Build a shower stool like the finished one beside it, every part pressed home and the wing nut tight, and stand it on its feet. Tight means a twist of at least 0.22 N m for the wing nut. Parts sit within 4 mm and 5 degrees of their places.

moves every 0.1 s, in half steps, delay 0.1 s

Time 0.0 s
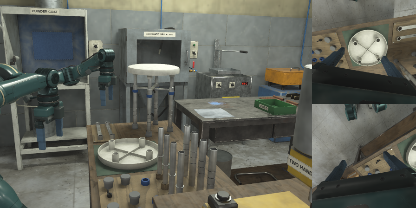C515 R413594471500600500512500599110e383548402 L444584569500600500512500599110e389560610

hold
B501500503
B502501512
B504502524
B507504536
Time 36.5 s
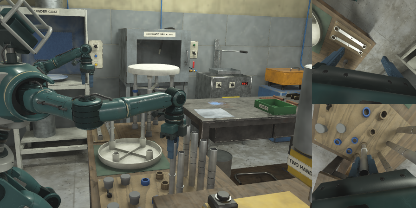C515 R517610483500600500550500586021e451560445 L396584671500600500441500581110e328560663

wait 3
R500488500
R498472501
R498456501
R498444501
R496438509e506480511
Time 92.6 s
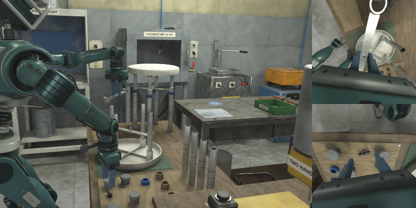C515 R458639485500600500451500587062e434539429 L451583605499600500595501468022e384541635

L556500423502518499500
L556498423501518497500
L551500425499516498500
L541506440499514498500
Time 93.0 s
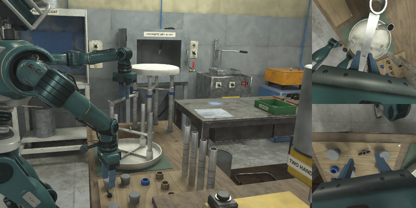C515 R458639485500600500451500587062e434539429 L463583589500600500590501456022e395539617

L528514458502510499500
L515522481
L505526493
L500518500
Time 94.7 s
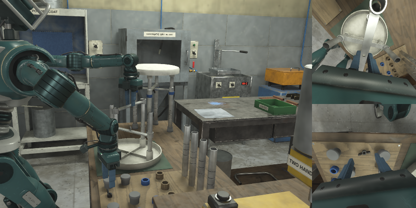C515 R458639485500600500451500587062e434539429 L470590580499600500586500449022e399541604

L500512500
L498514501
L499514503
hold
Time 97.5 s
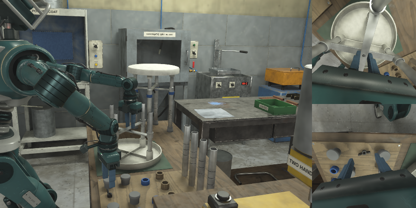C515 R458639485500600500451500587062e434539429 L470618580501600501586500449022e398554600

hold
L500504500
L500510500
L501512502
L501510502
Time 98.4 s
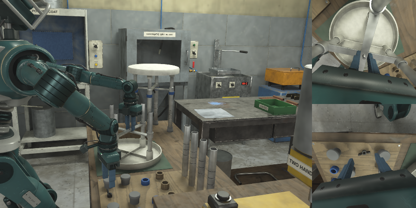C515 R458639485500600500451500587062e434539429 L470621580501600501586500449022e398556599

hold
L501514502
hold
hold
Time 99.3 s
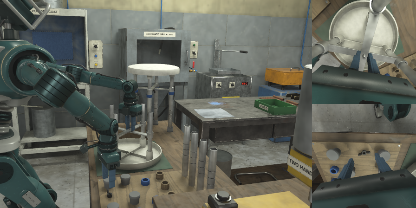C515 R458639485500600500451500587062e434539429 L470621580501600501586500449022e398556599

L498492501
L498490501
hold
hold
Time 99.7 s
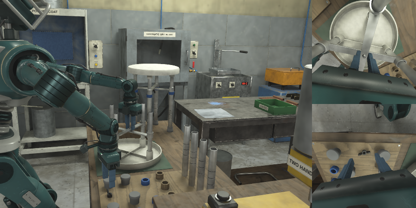C515 R458639485500600500451500587062e434539429 L470620580501600501586500449022e398556600

hold
L498500501
L498504501
L500506500
hold
L500502500
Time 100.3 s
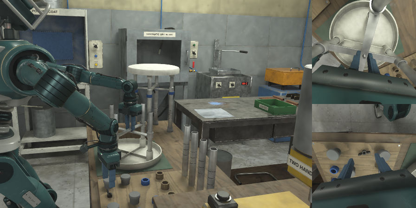C515 R458639485500600500451500587062e434539429 L470621580501600501586500449022e398556599

hold
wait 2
L498500501500500500534
hold
hold
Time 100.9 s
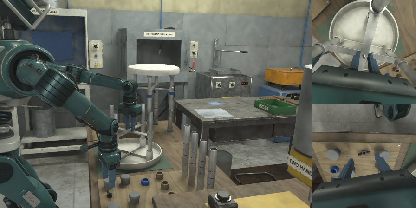C515 R458639485500600500451500587062e434539429 L470621580501600501586500449028e398556599

hold
hold
hold
hold
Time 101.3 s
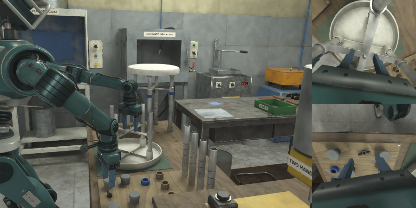C515 R458639485500600500451500587062e434539429 L470621580501600501586500449056e398556599

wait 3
L502494499
L502482499
L501466502
L499452503
L500436500e504464520
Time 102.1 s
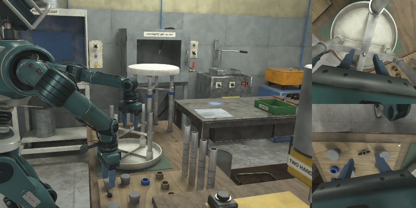C515 R458639485500600500451500587062e434539429 L470617580501600501586500449056e398554600

L498420501
L497410499
L499406498
L498412501
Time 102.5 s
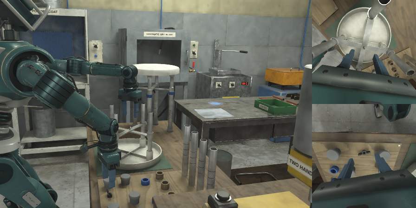C515 R458639485500600500451500587062e434540429 L470601580501600501586500449056e398546605

L496416505
L485426515
L474446527
L463466542e477488567
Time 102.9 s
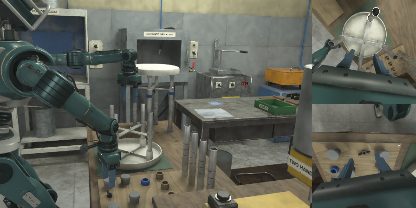C515 R458639485500600500451500587062e434540429 L468583581501600501586500449056e398538607

L451488553
L442500562
L440504566
L440502566498498501500
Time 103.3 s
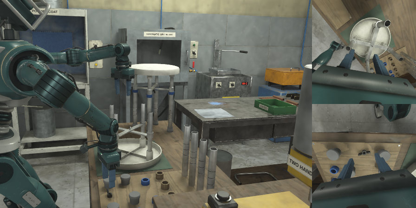C515 R458639485500600500451500587062e434539429 L458579592501600501586500449056e391538624

L437504565e446508574
L442502562499500503500
L453498552
L462498540e462486538
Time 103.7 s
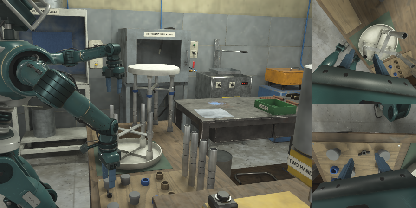C515 R458639485500600500451500587062e434539429 L445579605501600501586500450056e380540639

L471500531
L482500521
hold
hold
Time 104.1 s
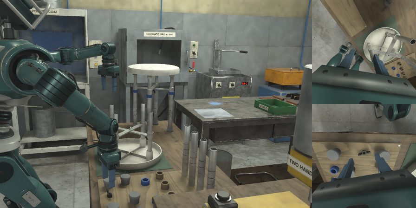C515 R458639485500600500451500587062e434539429 L439579612500600500586500449056e373538646

hold
hold
L488502504
L476504506e480496517
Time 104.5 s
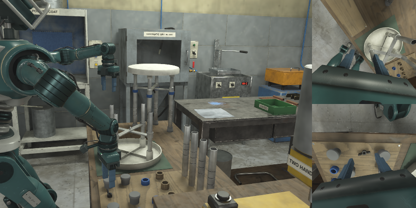C515 R458639485500600500451500587062e434539429 L439579612500600500586500449056e373538646

L463506511
L452506516
L437510522
L425514529
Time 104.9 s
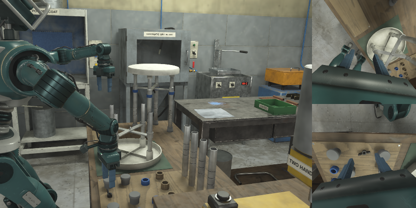C515 R458639485500600500451500587062e434539429 L431580615500600501586500449056e366539651

L419512531
L420512529
L419512527
L419512527
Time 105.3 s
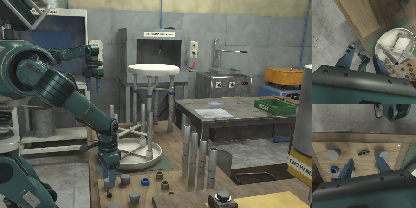C515 R458639485500600500451500587062e434539429 L415583621501600501586500449056e351541659

L430510521
L443510517
L455508513
L467506511
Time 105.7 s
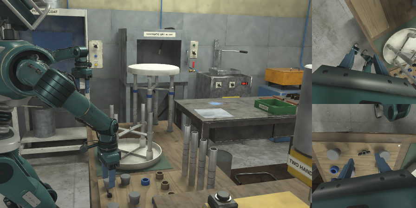C515 R458639485500600500451500587062e434539429 L399585625501600501586500449056e335543663

L483504507
hold
R500500500
hold
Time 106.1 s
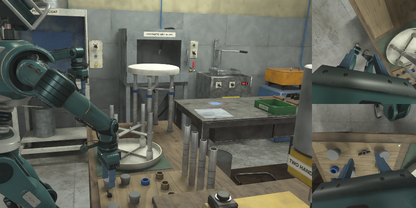C515 R458639485500600500451500587062e434539429 L395586627500600500586500449056e330543663

hold
L503500501
L509502500498498496500e500494500
L519506501498498492500
L530510505497500486500
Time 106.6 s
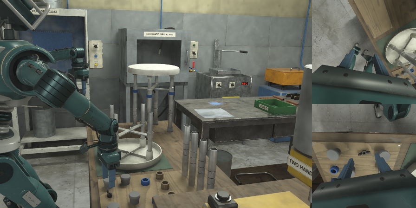C515 R458639485500600500451500587062e434539429 L396586627502600500587498450056e330543663

L541512505497500481500e494504501
L549512508497500477500
L558514512497500472500e496502500
L565514515497502470500
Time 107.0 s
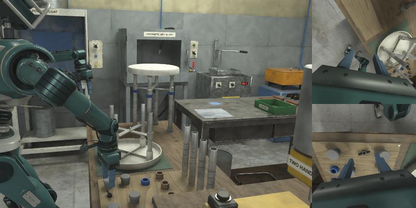C515 R458639485500600500451500587062e434539429 L406589628516599498585485450056e330544663

L572510521499504464500e491506500
L577508525502504461500
L579504530504506457500e489506501
L579500533507510453500
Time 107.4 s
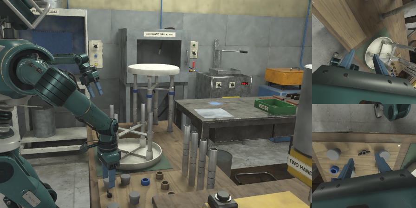C515 R458639485500600500451500587062e434538429 L421591633541591497577463448056e329545663

L578492536510512451500e487506500
L573488536512514451500
L568486534517516450500e487506500
L557484531519520451500
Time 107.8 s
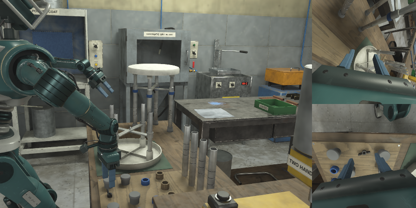C515 R458639485500600500451500587062e434539429 L437590640570572498555445438056e327547663

L549478524523524449500e487508500
L537478519524526451500
L526478511527528452500e488508499
L514482501527530456500
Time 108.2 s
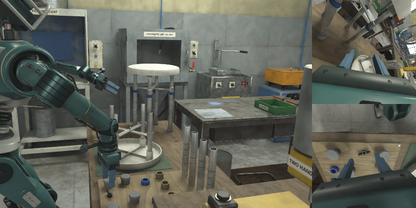C515 R458639485500600500451500587062e434539429 L447585645590544494522443421056e325549663

L502486490528532458500
L491492482527534461500
L478498475526536464500
L470502473524536469500
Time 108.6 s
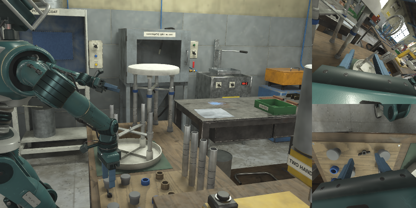C515 R458639485500600500451500587062e434539429 L447583643595519477486459410056e323551663

L463508468523536472500
L458510463520536474500
L452518464517536477500
L449518468515534481500
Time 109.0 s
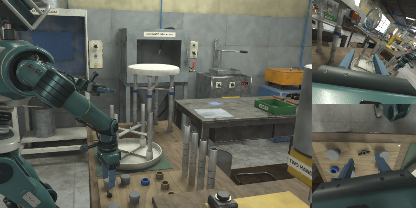C515 R458639485500600500451500587062e434539429 L438585635589505454456480413056e321552662

L448520471512532485500
L452518473510528485500
L457516478510524488500
L461514482507520492500
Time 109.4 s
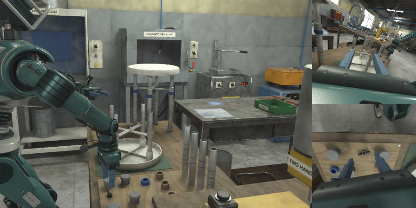C515 R458639485500600500451500587062e434539429 L427589629577501436436495423056e319553662

L468512487503518494500
L476510490502514495500
L486506494503508496500
L494502497
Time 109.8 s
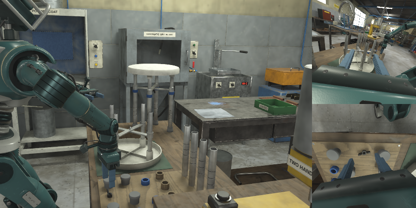C515 R458639485500600500451500587062e434539429 L421591627569500427427500431056e318554662

hold
hold
R500506500500500500493
R501514502500498500500
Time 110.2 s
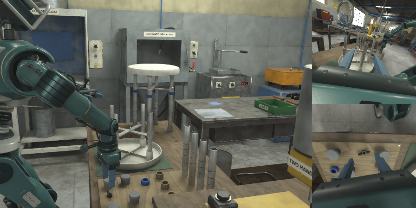C515 R458639485500600500451500587062e434539429 L421592626568500427427501432056e318554662

R501524502
R501530502
R501536502
R501538502
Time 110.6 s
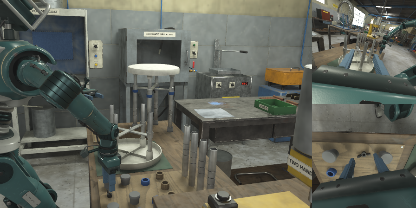C515 R458644485500600500451500587055e437540431 L421592626568500427427501432056e318554662

R500536500
R500532500
R499524498
R500516500
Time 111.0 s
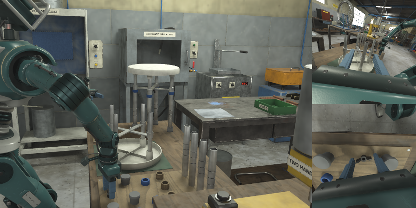C515 R458652485500600500451500587055e441543435 L421592626568500427427501432056e318554662

R500508500
hold
R500500500
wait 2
R502500499500500500460
R502498499500500500460
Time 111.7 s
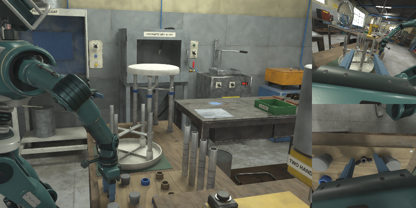C515 R458653485500600500451500587055e443544436 L421592626568500427427501432056e318554662

R502498499500500500460
R500498500500500500490
R500500500500500500490
R500500500500500500490
hold
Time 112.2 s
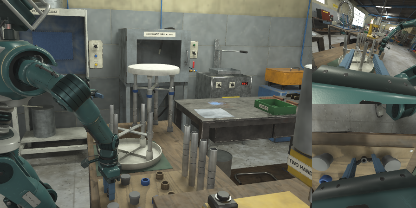C515 R458653485500600500451500587044e442543436 L421592626568500427427501432056e318554662

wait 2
R500488500
R500472500
R500454500
R500440500
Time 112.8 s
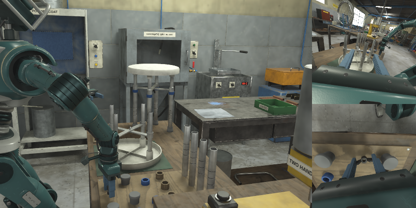C515 R458649485500600500451500587044e441542434 L421592626568500427427501432056e318554662

R500424504
R498414510
R499410516500498500500
R501412522
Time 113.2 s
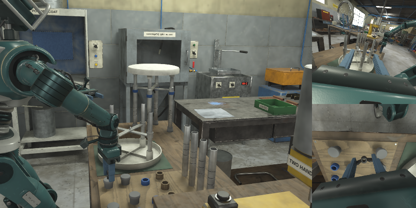C515 R458632486500600500451500587044e433539428 L421592626568500427427501432056e318554662

R500414530500494500500
R499416532500490500500
R496420540500490500500
R497422549498490501500
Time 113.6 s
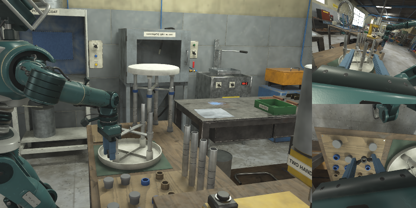C515 R458614492500600501446500584044e429537426 L421592626568500427427501432056e318554662

R498424556498488501500
R500426559500488500500
R501432565501488502500
R503442571501488502500
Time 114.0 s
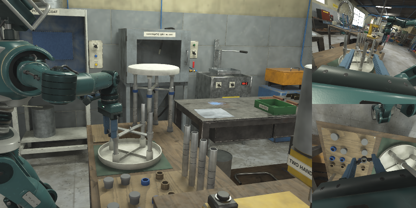C515 R457597504501600500439500579044e436538431 L421592626568500427427501432056e318554662

R508456575500486500500e567488562 Le500500500
R510468578500484500500
R514478586500480500500
R516492594500478500500
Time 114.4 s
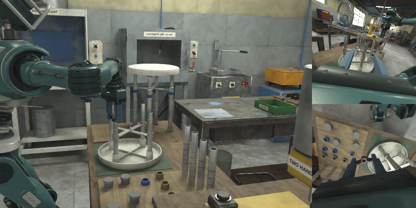C515 R459588521500600500431500572044e450536444 L421591626568500427427501432056e318554662

R518498594502478499500
R518500594502480499500
R517500595502480499500
R518500597500478500500
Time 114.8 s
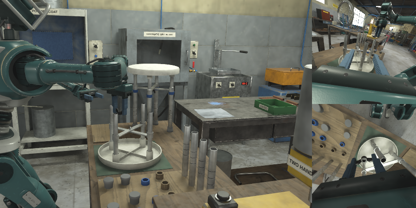C515 R463588544500600500419500559044e464534468 L421592626568500427427501432056e318554662

R518498597500478500500
R517498595502480499500
R517500593502480499500
R518506590502480499500e505494586
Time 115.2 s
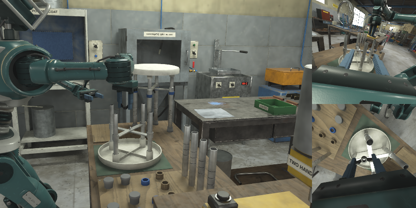C515 R466587562500600500412500547044e468534484 L421592626568500427427501432056e318554662

R517518579502480499500
R514532565502484499500
R511556542502490499500
R508572523
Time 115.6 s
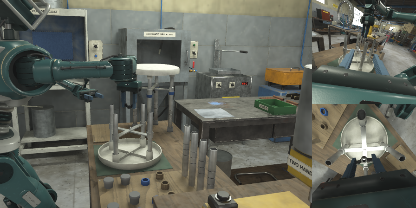C515 R469593578499600500406500535044e468535501 L421592626568500427427501432056e318554662

R502574508
R498568501
R498552496
R500536496
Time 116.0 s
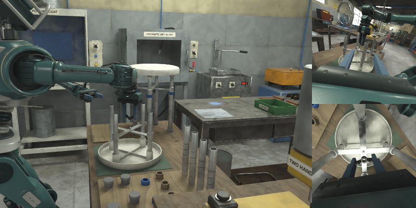C515 R469608580500600500406500534044e468542505 L421592626568500427427501432056e318554662

R501518497
hold
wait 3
R502502499
R503506496498500501500
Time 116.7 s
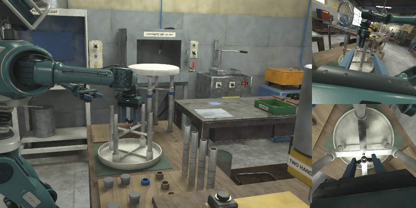C515 R469611579500600501406500534044e468544505 L421592626568500427427501432056e318554662

R501510497
R500514500
R500514500
R500512500
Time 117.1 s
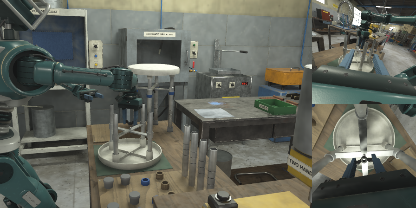C515 R469614579499600500406500534044e467545505 L421592626568500427427501432056e318554662

R500510500
R501508502
R501508502
R501506502
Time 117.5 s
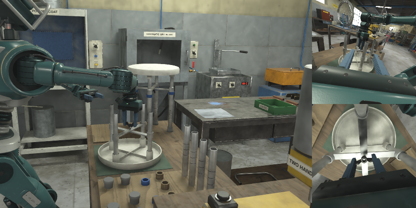C515 R469615579500600500406500534044e467546505 L421592626568500427427501432056e318554662

R500506500
hold
R498502501
hold
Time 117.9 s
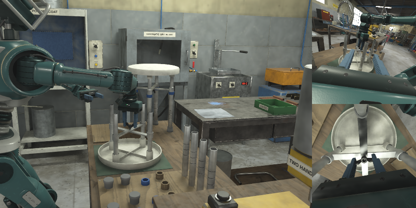C515 R469616579500600500406500534044e467547505 L421592626568500427427501432056e318554662

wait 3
R500502500
R500504500
R500504500
R500504500
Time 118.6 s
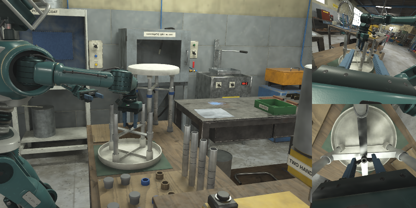C515 R469617579500600500406500534044e467547506 L421592626568500427427501432056e318554662

R500504500
R499504498
hold
hold
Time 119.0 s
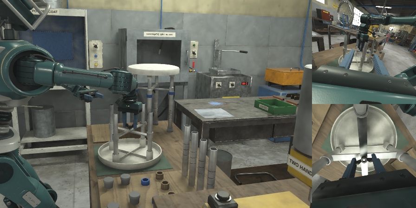C515 R469618579500600500406500534044e467547506 L421592626568500427427501432056e318554662

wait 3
R500502500
R500504500
R502504499
R502506499
hold
R502508499
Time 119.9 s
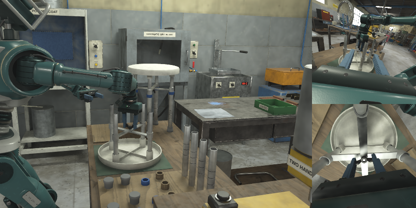C515 R469618579500600500406500534044e467548505 L420591626568500427427501432056e318554662

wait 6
R502506499500504500500
R502506499500520500500
R502504499499540498500
R500504500499564498500
